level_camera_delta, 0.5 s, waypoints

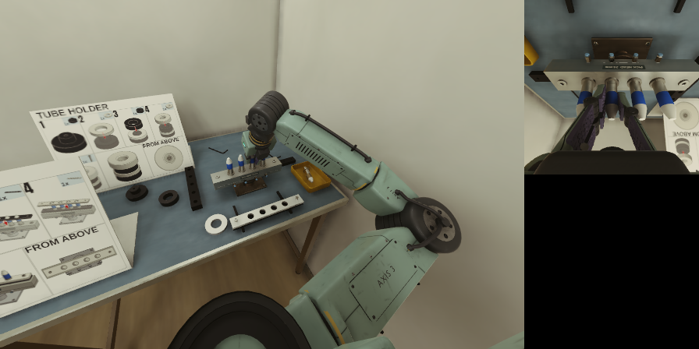R -35 373 483, -20 87 46, -92 0 -40, 18. Base. Head -16 43. Camera 494, 0 68 73, 100 0 0

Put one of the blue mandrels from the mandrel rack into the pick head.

R500500500500500500511
